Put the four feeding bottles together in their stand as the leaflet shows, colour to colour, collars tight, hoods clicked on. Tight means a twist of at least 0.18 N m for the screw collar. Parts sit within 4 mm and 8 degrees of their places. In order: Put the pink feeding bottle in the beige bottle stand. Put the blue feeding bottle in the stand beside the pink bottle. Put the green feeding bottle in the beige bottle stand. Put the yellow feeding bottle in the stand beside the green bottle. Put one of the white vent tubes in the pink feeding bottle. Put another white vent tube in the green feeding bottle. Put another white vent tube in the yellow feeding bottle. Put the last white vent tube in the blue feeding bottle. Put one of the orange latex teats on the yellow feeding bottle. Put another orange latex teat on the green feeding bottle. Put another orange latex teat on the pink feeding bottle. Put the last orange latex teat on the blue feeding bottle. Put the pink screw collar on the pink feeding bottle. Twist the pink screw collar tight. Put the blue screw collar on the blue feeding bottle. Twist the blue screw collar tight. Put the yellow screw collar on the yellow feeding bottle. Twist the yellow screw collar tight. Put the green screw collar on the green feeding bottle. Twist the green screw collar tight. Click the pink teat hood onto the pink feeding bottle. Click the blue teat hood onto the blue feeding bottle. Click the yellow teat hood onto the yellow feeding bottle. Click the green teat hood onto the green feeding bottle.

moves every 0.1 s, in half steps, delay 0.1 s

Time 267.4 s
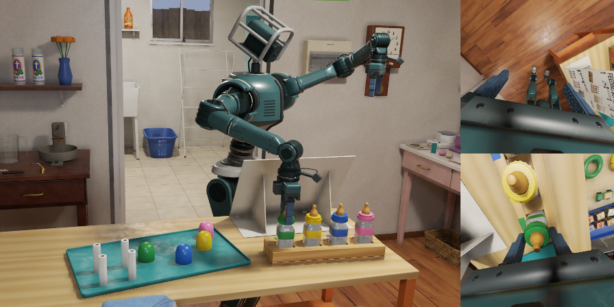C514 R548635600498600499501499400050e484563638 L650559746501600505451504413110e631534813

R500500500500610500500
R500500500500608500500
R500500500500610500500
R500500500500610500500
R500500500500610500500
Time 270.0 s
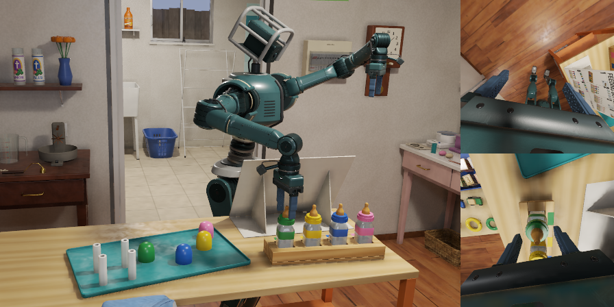C514 R542628597502600501465500594065e481563639 L650559746501600505452504413110e631535812

R418444537501496502500
R394462550501496502500e401536551
R387480559502496499500e398548565
R383496564502494499500e404554576
R380510563501494502500
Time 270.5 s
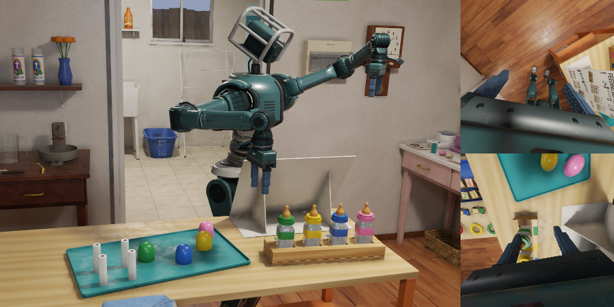C514 R519614608502600501462500593065e458570651 L650559746501600505451504413110e631535812

R381524559501494502500e417526595
R388538556503494501500e424514603
R400560552503496501500e440516600
R422584544501496502500e456518587
R447594531e473516562
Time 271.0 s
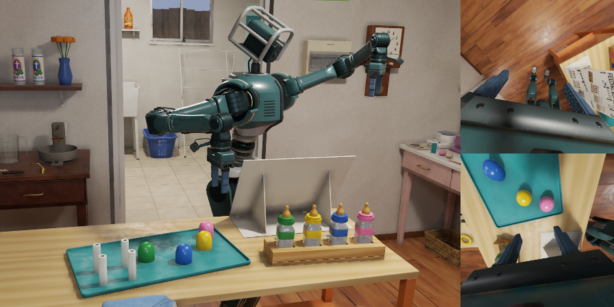C514 R489622624502600501458500591065e436578678 L650559746501600504451504413110e631535812

R472590516e488512534
R486578507e498512513
R494560502
R498538501
R500514500
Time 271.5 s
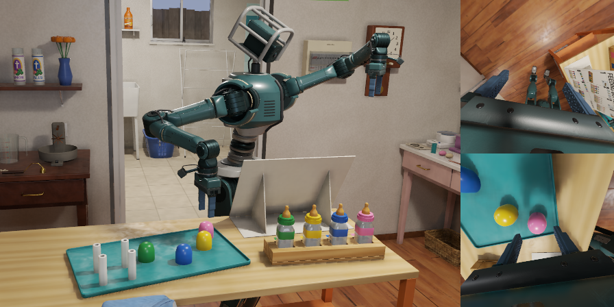C514 R481645629501600501457500590065e433582686 L650559746501600505451504413110e631534812

hold
hold
R500518500
R502538499
R502552499
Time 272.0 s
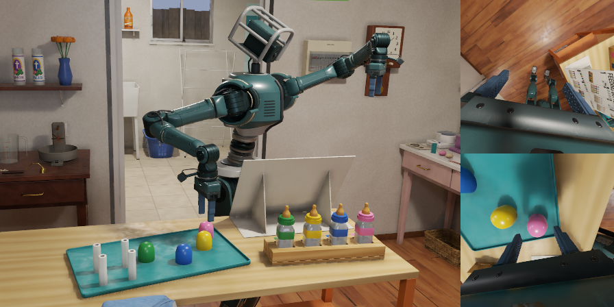C514 R481648629501600501457500590065e433582686 L650559746501600504452504413110e631534812

R501556497e506494481
R500548500e504492482
R498532501
R500514500
R500504500
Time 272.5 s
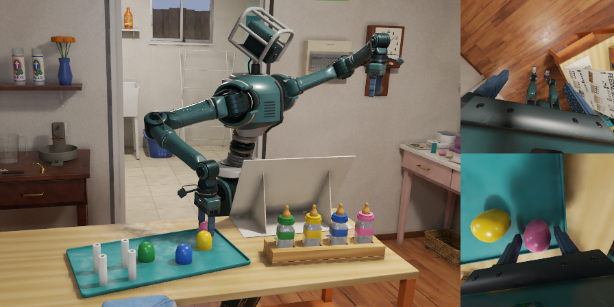C514 R481661629501600501457499590065e435582682 L650559746501600505452504413110e631535812

hold
R500500500500500500475
hold
hold
hold
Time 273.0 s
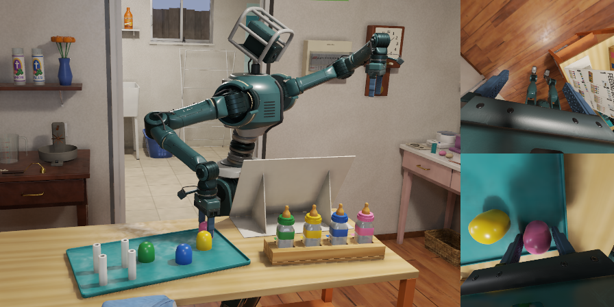C514 R481662629501600501457500590053e435582682 L650559746501600504451504413110e631535812

hold
hold
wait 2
R502472499
R504440501
R507408502e492482513
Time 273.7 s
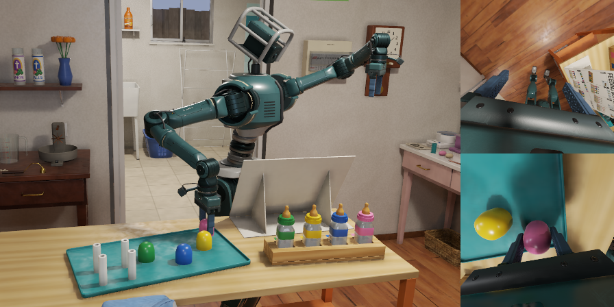C514 R481657628501600501457500590051e434581682 L650559746501600505452504413110e631535812

R514386497e494484508
R525374493e500482489
R540372492e510482469
R558378490e524484447
R576390488e536470426
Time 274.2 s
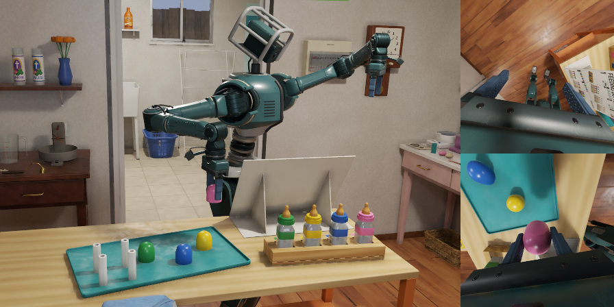C514 R489625627502600501457500590051e434577681 L650559746501600505451504413110e631535812

R597412487e548460413
R616434485e569468402
R627460481
R631482482
R633494481
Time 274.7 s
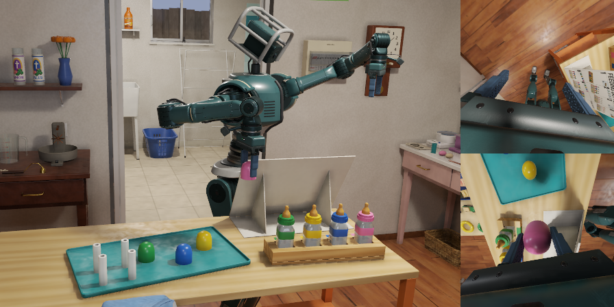C514 R518606623501600501457499590051e450568657 L650559746501600505452504413110e631535812

R633500481
R635500480
R639502481e624480454
R637504480e624480467
R636504476
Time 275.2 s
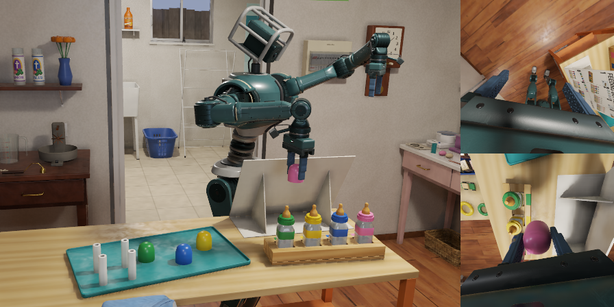C514 R556606617501600502457499590051e482562639 L650559746501600505451504413110e631534812

R638504475
R636506476
R631508475
R624512473
R608524477
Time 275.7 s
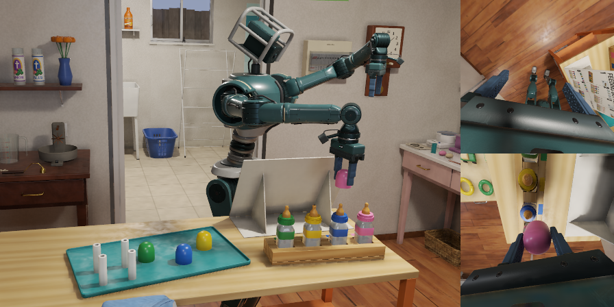C514 R593608611501600502457498590051e520560637 L650559746501600505451504413110e631535812

R585538483
R549554489
R519566493
R502564493
R499552496499500498500
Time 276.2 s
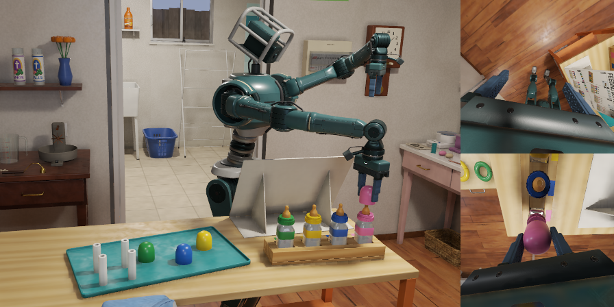C514 R608621608501600501457499590051e545565647 L650559746501600505451504413110e631535812

R499530498
hold
hold
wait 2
R500502500
R500504500
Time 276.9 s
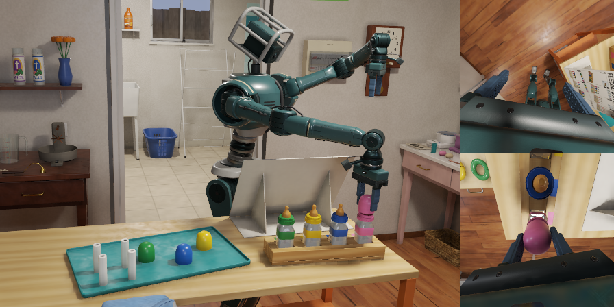C514 R608627608502600501457500590051e545569647 L650559746501600505452504413110e631535812

R498508501
R498510501
R500514500
R500516500
R500516500
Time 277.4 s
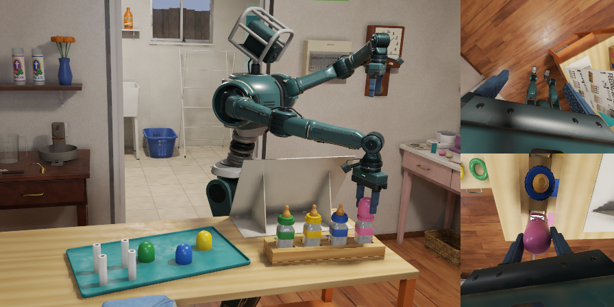C514 R608629608502600501457500590051e544570647 L650559746501600505451504413110e631535812

R500512500
hold
R500512500
hold
hold
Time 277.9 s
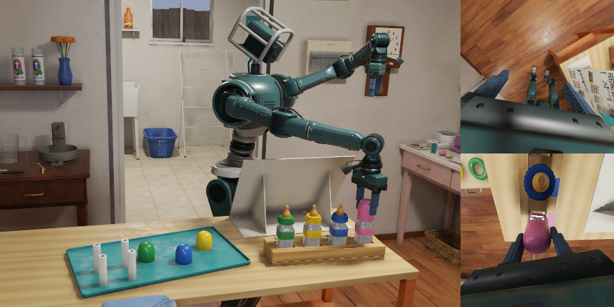C514 R608630608502600501457500590051e545570647 L650559747501600504451504413110e631535812

R500504500
R500496500
R500490500
R498484501
hold
hold
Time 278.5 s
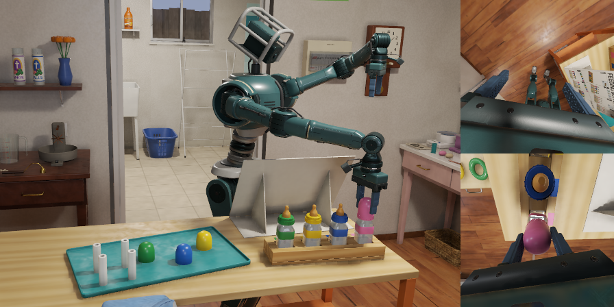C514 R608629608502600501457500590051e544570647 L650559746501600505452504413110e631535812

R500500500
hold
hold
R500506500
R500510500
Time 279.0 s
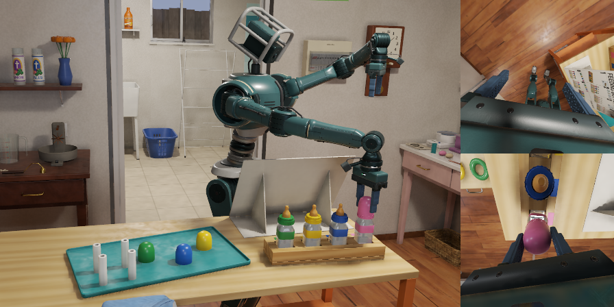C514 R608628608502600501457500590051e544569647 L650559746501600505451504413110e631535812

R500510500
R500508500
hold
hold
R500502500500500500515
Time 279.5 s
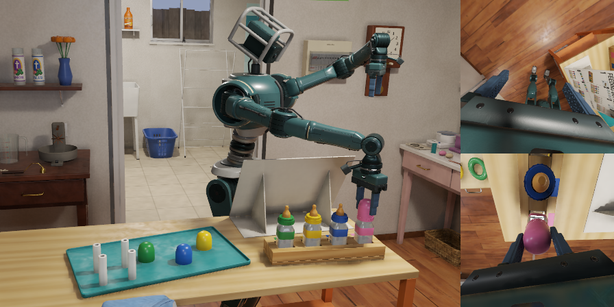C514 R608630608502600501457500590051e545570647 L650559746501600504451504413110e631535812

R500502500500500500514
hold
hold
R500486500
R501464502
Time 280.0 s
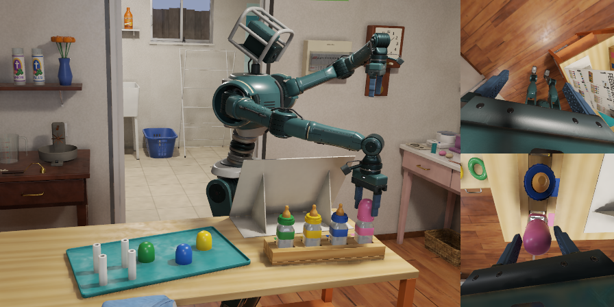C514 R608630608502600501457500590065e545571647 L650559746501600505451504413110e631535812

R500442500
R499430498
R485434495
R459452491
R423470485
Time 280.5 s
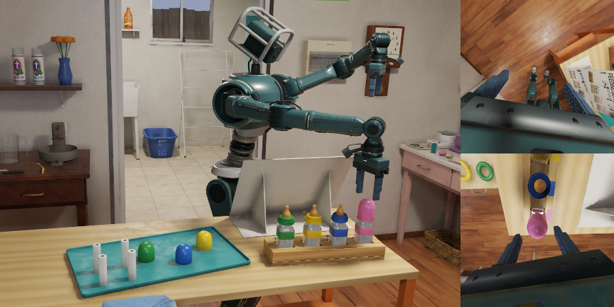C514 R607616608502600501457500590065e542564646 L650559747501600504452504413110e631535812

R392482481
R376490478e372490462
R374498479
R376504478
R372504473
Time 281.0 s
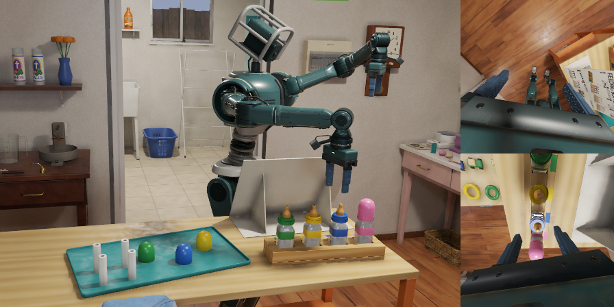C514 R579611603503600501457501590065e511561636 L650558746501600504452504413110e632534813

R371500471
R371500475
R372500479
R373500483
R375500482e414512532
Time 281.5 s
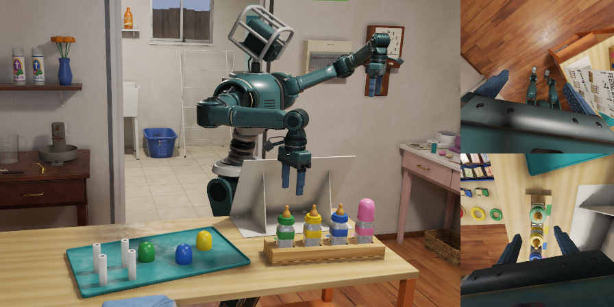C514 R543611596502600501457500590065e481563639 L650559746501600504452504413110e632534813

R372500479e421516536
R371502477e430514537
R373504477e437508539
R374510479e446508538
R374516479501500502500e456508537
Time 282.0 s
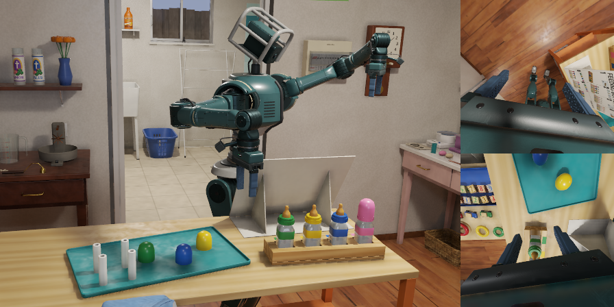C514 R508611591502600501457500590065e460566649 L650559746501600504451504413110e631535812

R379530477
R386550478
R399572483
R417590487
R441596489e499512504
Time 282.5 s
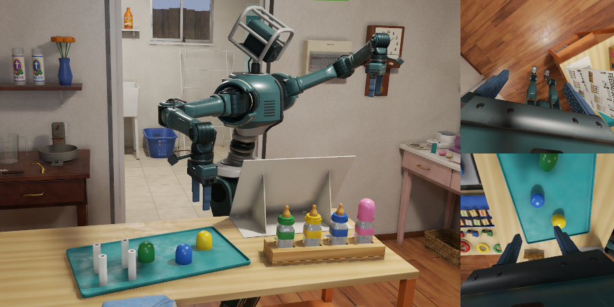C514 R476623585502600502457499590065e450567657 L650559746501600505452504413110e631535812

R462592494e506514494
R482574498e510508492
R491556499
R501532497
R500514500
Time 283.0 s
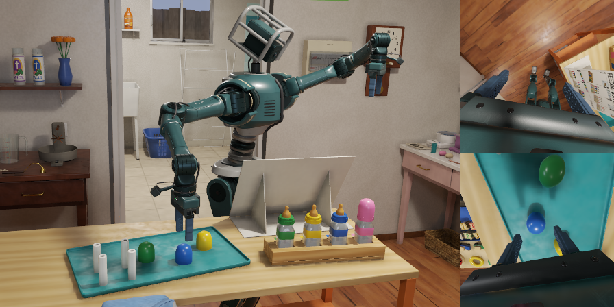C514 R466645584502600502457499590065e452569656 L650558746501600504451504413110e632534812

hold
hold
R500516500
R501538497
R501552497
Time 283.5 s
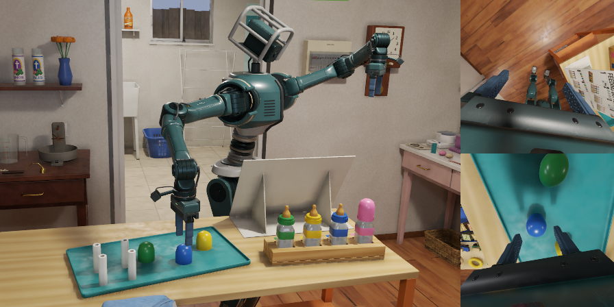C514 R466649584502600501457499590065e453569655 L650559747501600504452504413110e632534812

R499554498
R497546499
R497532499
R497516499
hold
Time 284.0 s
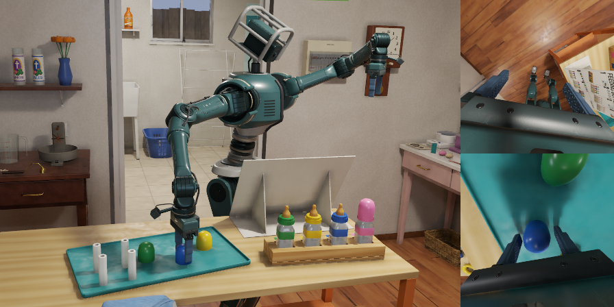C514 R466661584502600501457499590065e460569649 L650559746501600504452504413110e632534812

hold
R500500500500498500475
hold
R500500500500500500500
hold
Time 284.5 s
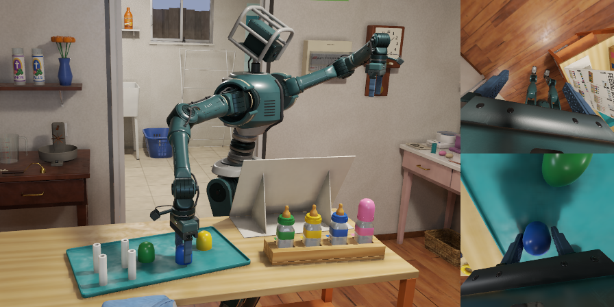C514 R466662583502600501456499590052e460569649 L650559746501600505451504413110e632534812

hold
hold
R503474503e484488508
R508444504
R521414505
R540394505
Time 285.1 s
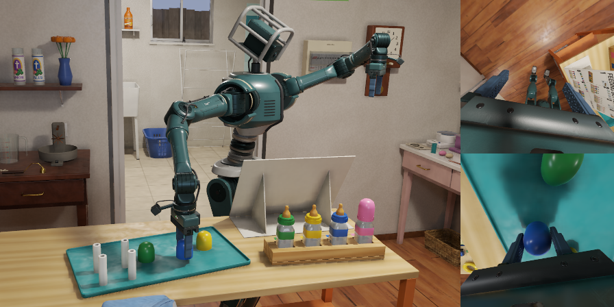C514 R466656584501600501456500590051e457568651 L650559746501600505451504413110e632534812

R558392509
R579404513
R598420514
R612436518e522504479
R622450521
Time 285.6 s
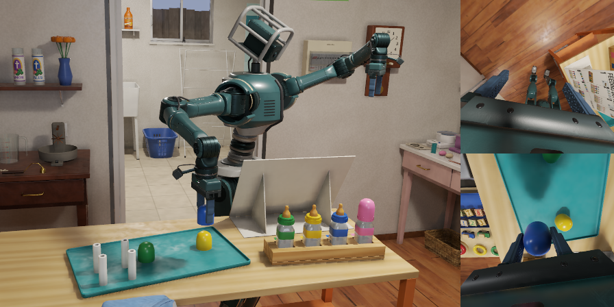C514 R484629586502600501456500590051e453564655 L650559746501600505452504413110e632534812

R624458522
R628468521
R628474521
R631476522
R633474521
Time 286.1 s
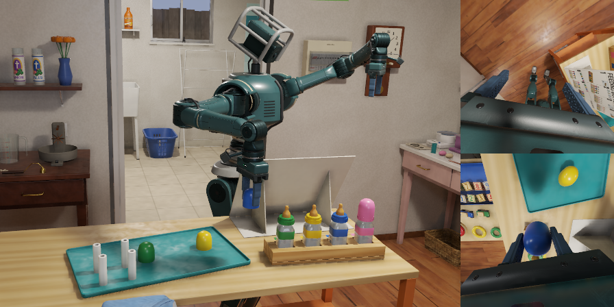C514 R519618592501600501456499590051e466565645 L650559746501600505451504413110e631535812

R631474524
R628474525e592490472
R626474526e596484479 Le499496504
R626474526
R626482521
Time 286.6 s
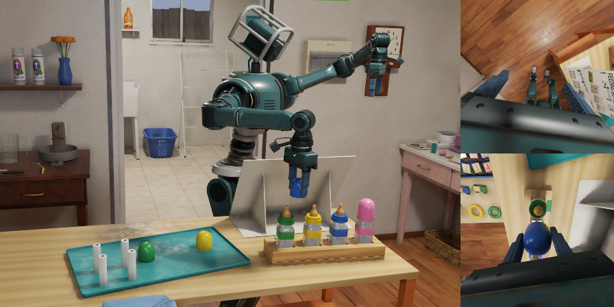C514 R555611598501600502456499590051e491563637 L650559746501600505452504413110e631534813

R626496520
R603516517
R579536513
R542558506
R513574500
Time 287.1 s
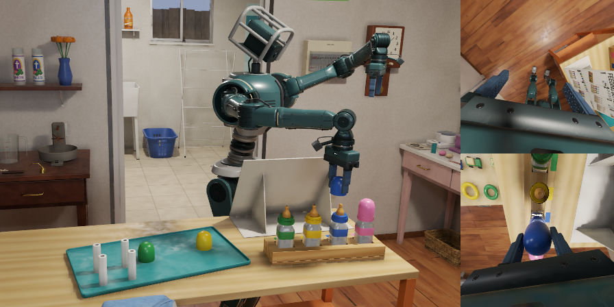C514 R585613603501600502456499590051e519563637 L650559746501600505451504413110e631534813

R499568498
R498550501
R498526501
R498508501
hold
